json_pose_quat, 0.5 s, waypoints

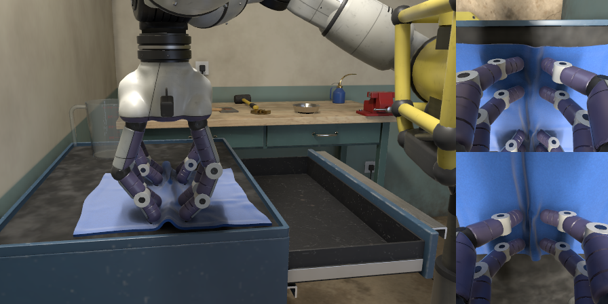R 668 116 985, 0 0 -100, 95 30 0, 29, tips 29 -27 234, 29 27 234, -29 26 233, -29 -26 234. L 610 300 986, 0 0 -100, 95 30 0, 28, tips 29 27 234, 29 -27 234, -29 -27 234, -29 27 234. Camera 404 945 1242, 16 -96 -24, -99 -16 0
{"right": {"position": [0.668, 0.116, 0.985], "rotation": [0.001, 0.593, 0.805, 0.000], "gripper": 0.029, "thumb": [0.029, -0.027, 0.234], "index": [0.029, 0.027, 0.234], "middle": [-0.029, 0.026, 0.233], "ring": [-0.029, -0.026, 0.234]}, "left": {"position": [0.610, 0.300, 0.986], "rotation": [0.000, 0.593, 0.805, -0.001], "gripper": 0.028, "thumb": [0.029, 0.027, 0.234], "index": [0.029, -0.027, 0.234], "middle": [-0.029, -0.027, 0.234], "ring": [-0.029, 0.027, 0.234]}}

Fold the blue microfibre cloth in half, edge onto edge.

{"right": {"position": [0.668, 0.116, 0.980], "rotation": [0.001, 0.593, 0.805, -0.002], "gripper": 0.000, "thumb": [0.029, 0.003, 0.222], "index": [0.029, -0.015, 0.215], "middle": [-0.029, -0.016, 0.216], "ring": [-0.029, 0.016, 0.215]}, "left": {"position": [0.610, 0.301, 0.981], "rotation": [-0.001, 0.593, 0.805, -0.003], "gripper": 0.000, "thumb": [0.029, -0.005, 0.221], "index": [0.029, 0.016, 0.215], "middle": [-0.029, 0.016, 0.215], "ring": [-0.029, -0.017, 0.215]}}
